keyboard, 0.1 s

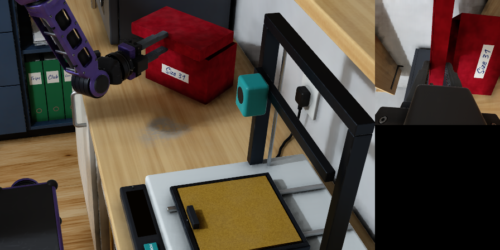R -33 709 1341, 62 0 78, 0 100 0, 29. Camera 880, 2 58 81, 100 -4 0

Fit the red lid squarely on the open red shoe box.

> d5 f4 w10 x29
